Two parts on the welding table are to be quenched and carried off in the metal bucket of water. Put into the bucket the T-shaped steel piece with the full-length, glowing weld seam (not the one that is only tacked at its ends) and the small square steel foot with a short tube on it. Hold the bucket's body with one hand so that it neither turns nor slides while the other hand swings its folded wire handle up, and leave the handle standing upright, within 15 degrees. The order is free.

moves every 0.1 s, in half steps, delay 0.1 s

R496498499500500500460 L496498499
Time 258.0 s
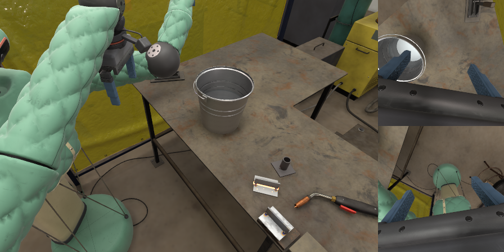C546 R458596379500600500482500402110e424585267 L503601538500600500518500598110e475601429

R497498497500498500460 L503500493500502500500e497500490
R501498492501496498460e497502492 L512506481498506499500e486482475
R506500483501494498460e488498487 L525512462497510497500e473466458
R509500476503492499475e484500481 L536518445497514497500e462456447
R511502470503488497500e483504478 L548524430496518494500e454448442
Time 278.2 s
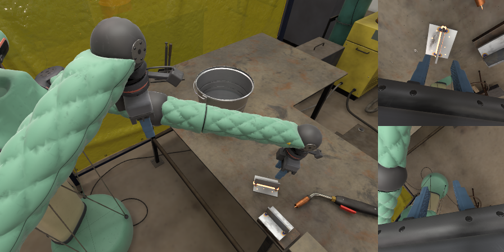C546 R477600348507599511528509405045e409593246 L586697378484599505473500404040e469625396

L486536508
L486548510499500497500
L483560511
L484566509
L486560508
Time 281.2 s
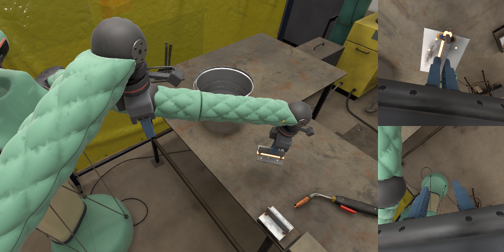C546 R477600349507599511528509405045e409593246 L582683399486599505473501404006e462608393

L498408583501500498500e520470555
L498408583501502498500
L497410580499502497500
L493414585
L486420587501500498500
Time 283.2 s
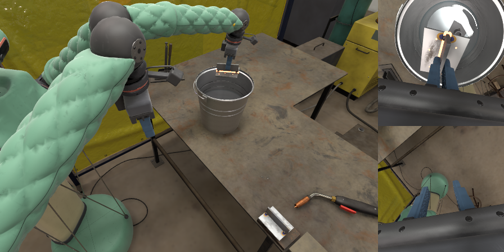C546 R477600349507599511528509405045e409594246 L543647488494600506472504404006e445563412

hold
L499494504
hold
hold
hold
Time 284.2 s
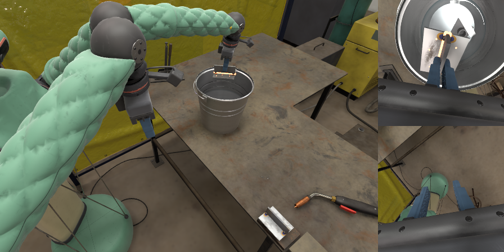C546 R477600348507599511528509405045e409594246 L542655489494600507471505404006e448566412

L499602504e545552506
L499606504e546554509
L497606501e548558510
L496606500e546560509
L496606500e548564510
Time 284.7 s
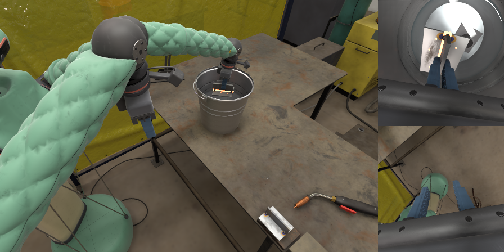C546 R477600349507599511528509405045e409594246 L543683489494600507471505404006e457577413

L497602501e545564511
L497598501e544564513
L496586500
L496572500
L497552503
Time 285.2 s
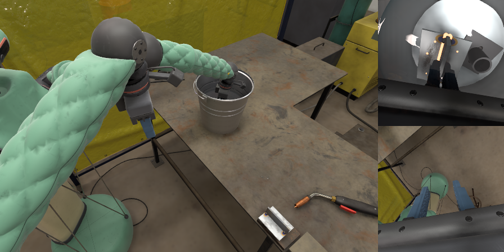C546 R477600349507599511528509405045e409594246 L542710489494600507471505404006e464588414

L497538501500500500518
L497520501
L497504501
hold
hold
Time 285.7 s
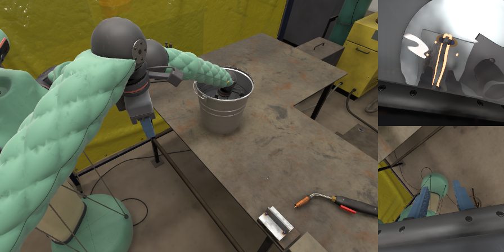C546 R477600348507599511528509405045e409594246 L542717489494600507471505404024e466591415

hold
hold
hold
L499482502
L497462501
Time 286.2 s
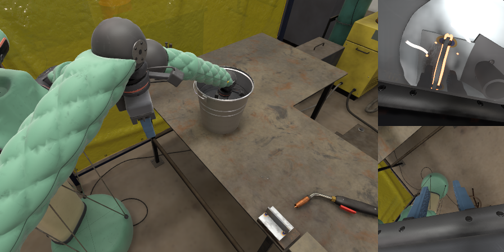C546 R477600349507599511528509405045e409594246 L542717489494600507471505404024e466591415

L497438503
R498496506 L495418502
R504500512500498500500 L497398503
R511504521 L498388506e478464500
R518510531500498500500 L499384504
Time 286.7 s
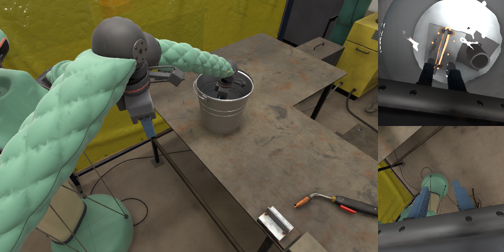C546 R478601350506599512529509405045e410594247 L542697489494600507471505404024e459581413

R527512540501498498500 L499378504
R535518550501496498500 L499378502
R541520556501496498500e550506543 L499380502
R545524562501494498500e554506550 L496384505496498499500
R549524568501494498500e557510554 L491390507490494498500
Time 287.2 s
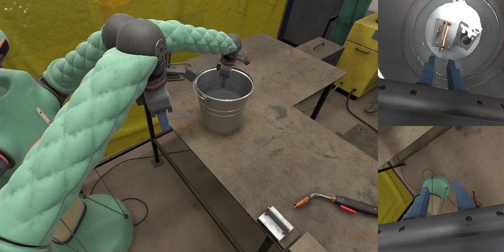C546 R487606361507599512532509406045e420594256 L542667489494600507471505404024e450568412

R549526568503494499500e560514557 L483416511479490494500
R549524568 L476450512469486490500
R551528569501496498500 L469472514464482488500
R549526568501494498500 L472486513465480491503
R549526568501494498500 L472492511465482491500
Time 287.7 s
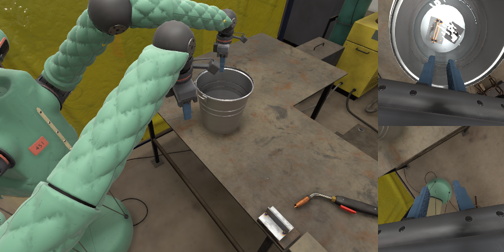C546 R500613378506599513536510407045e433596270 L537651491502599484482485403024e443554425

R550528566501494498500e552516567 L472494511464482488497
R551528564501496498500e546516565 L473494513464482488500
R549526563503496497500e546518565 L472494513466482489500e509496548
R548526565503494497500 L472492513466480489500e512500543
R547524561501494498500 L473492509466482489500e516506536
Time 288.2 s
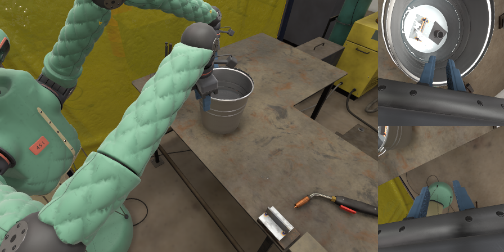C546 R514621395507599515541511409045e444598286 L531650495516588456495456410022e439547439

R549524562501494498500 L472490511466482489500e517508539
R551526564501494496500 L472490511466482489500e512502547
R547526561 L473490513466482489500
R545524562501496498500 L471490515464482488500
R545524562503494499500 L471492515466482489500e505498566
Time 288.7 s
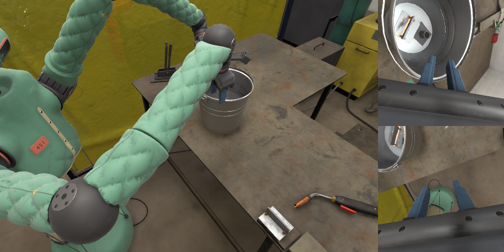C546 R527628412507599516545511412045e452602305 L525649498533569435503431428022e436542453

R549526562503494497500 L472492513466482489500e521514540
R551524558501496496500 L474494512466482489500e522516543
R551526558501496498500 L475498514466482489500
R549526563501494498500 L471502519466482489500
R544526564501494496500 L471508521466482489500
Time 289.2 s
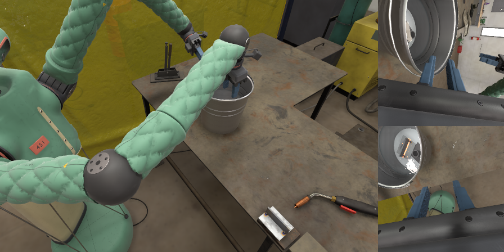C546 R541636429507598517550512414045e459607325 L518649503551542425505412454022e435541467

R544524564501494496500 L471514521466482489500
R547524563503496497500 L471524521466482489500
R546524558503496499500 L472542524466482489500
R544526553501496498500 L472558524466482489500
R538520547501496498500 L474564524468482490500
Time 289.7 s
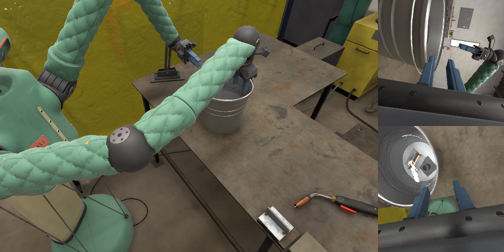C546 R554643445507598519554512417045e462613348 L511657509566513426501401484022e435546493

R526514538501496498500 L477558521473486492500e526562606
R519508524 L479544516481490495500e510554602
R511504517 L482528508486494497500e506544579
R503500508501500498500 L489510502493496497500
hold
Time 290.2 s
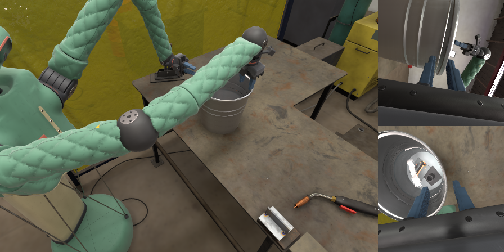C546 R560647454507598519556512418045e461615361 L507669514573495432496400504022e436554513

R498498493501500498500
hold
R496498499 L498498499
hold
hold
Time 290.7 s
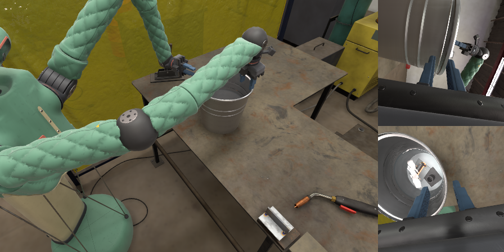C546 R561647454507598519556512418045e461615361 L507670514574494433496400504022e436555513

hold
R495496496 L496494494
hold
hold
hold
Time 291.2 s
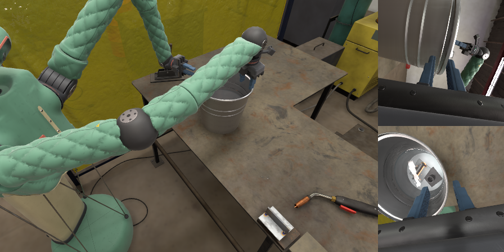C546 R561647454507598519556512418045e461615361 L507670513574494433496400504022e436554513

hold
R494512498
R494530498 L499496497
R495552496 L507496488
R494568498 L516494480
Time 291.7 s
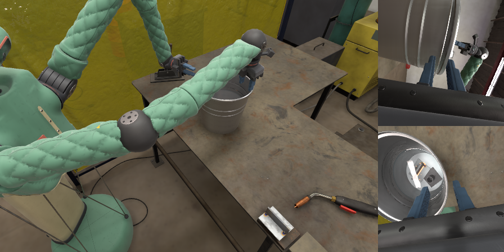C546 R560652455507598519556512418045e462618359 L507670513574494433496400504022e436554513

R496576500 L526494471
R498570506502500501500 L532494467
R499552508 L528494470
R497538507 L520494476
R497516503 L507496488
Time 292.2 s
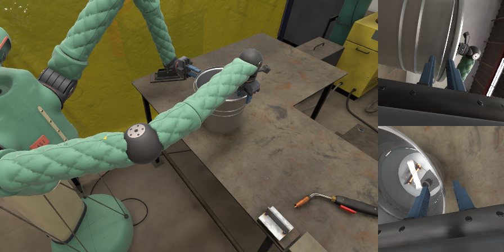C546 R561669456507598520556513418045e464627357 L515669507574494433496400504022e438554509

hold
hold
R494496498500500500460
R496496499500500500460 L499496497
R496498499500500500460
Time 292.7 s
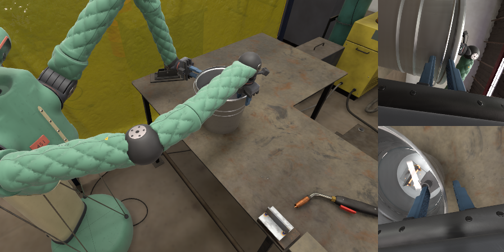C546 R561671456507598520556512418045e464628358 L515669506574494433496400504022e439554508

R497498497500500500461
hold
hold
hold
L496496499
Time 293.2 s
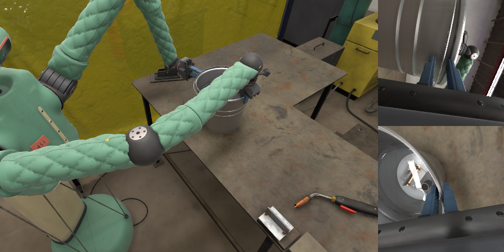C546 R561671456506598521556514419011e464628357 L516669506574494433496400504022e439554508

hold
hold
L496496499
hold
hold
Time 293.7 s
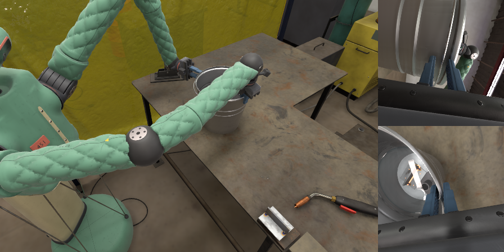C546 R561671456506598521557514419010e464628357 L516669506574494433496400504022e438554508

L496496499502500501478
hold
hold
hold
hold
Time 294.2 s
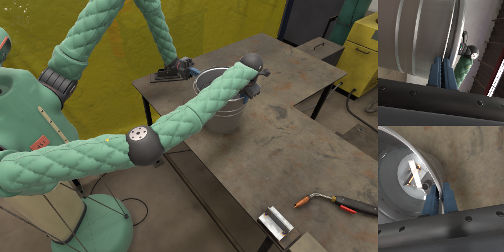C546 R561671456506598521557514419010e464628357 L516669506574495433496400503003e438554508

R492496503
L496498499500500500500
hold
hold
L496492499504500506500
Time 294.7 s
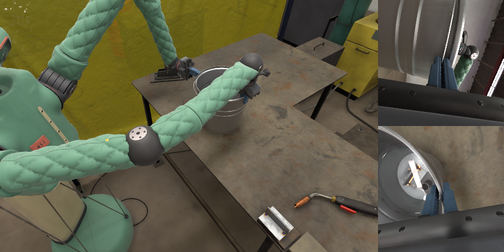C546 R561671456506598521557515419010e464628357 L516669506574495433496400504003e438554508

L496482499509500510500
R491496501 L496472499512500513500
L499466497514500514500
L499462497516500515500e509480416
L501456496515500516500e521486388
